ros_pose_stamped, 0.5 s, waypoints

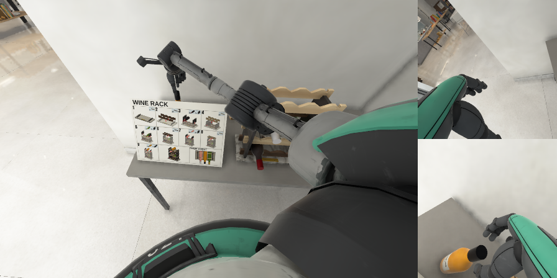R 710 -183 251, 1 -1 -100, 94 -35 1, 50, tips 15 14 125, 24 79 125, 6 79 126, -10 40 66, -22 39 60. L 484 355 567, 0 0 -100, -100 0 0, 96, tips 15 12 123, 21 -106 124, 4 -106 125, -13 -107 122, -28 -104 102. Base. Head -27 50. Camera 80 -35 657, 55 -29 -78, -45 -89 1
right_pose: {position: {x: 0.7096, y: -0.1834, z: 0.2513}, orientation: {x: 0.821, y: 0.570, z: 0.001, w: 0.006}}
right_gripper: {position: 0.0504}
right_thumb: {thumb_x: 0.0149, thumb_y: 0.0139, thumb_z: 0.1245}
right_index: {index_x: 0.0235, index_y: 0.0792, index_z: 0.1253}
right_middle: {middle_x: 0.0061, middle_y: 0.0795, middle_z: 0.1255}
right_ring: {ring_x: -0.0099, ring_y: 0.0403, ring_z: 0.0662}
right_little: {little_x: -0.0216, little_y: 0.0394, little_z: 0.0596}
left_pose: {position: {x: 0.4842, y: 0.3554, z: 0.5667}, orientation: {x: 0.707, y: -0.707, z: 0.000, w: 0.001}}
left_gripper: {position: 0.0960}
left_thumb: {thumb_x: 0.0150, thumb_y: 0.0120, thumb_z: 0.1231}
left_index: {index_x: 0.0211, index_y: -0.1057, index_z: 0.1242}
left_middle: {middle_x: 0.0040, middle_y: -0.1062, middle_z: 0.1253}
left_ring: {ring_x: -0.0126, ring_y: -0.1069, ring_z: 0.1215}
left_little: {little_x: -0.0281, little_y: -0.1044, little_z: 0.1022}
base: {forward: 0.0000, left: 0.0000, turn_left: 0.000}
head: {pan: -0.470, tilt: 0.873}

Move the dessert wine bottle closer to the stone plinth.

right_pose: {position: {x: 0.7098, y: -0.1836, z: 0.2224}, orientation: {x: 0.822, y: 0.570, z: 0.001, w: 0.006}}
right_gripper: {position: 0.0502}
right_thumb: {thumb_x: 0.0150, thumb_y: 0.0148, thumb_z: 0.1238}
right_middle: {middle_x: 0.0061, middle_y: 0.0796, middle_z: 0.1248}
right_ring: {ring_x: -0.0100, ring_y: 0.0403, ring_z: 0.0663}
right_little: {little_x: -0.0209, little_y: 0.0394, little_z: 0.0589}
left_pose: {position: {x: 0.4840, y: 0.3556, z: 0.5668}, orientation: {x: 0.707, y: -0.707, z: 0.000, w: 0.001}}
head: {pan: -0.468, tilt: 0.872}
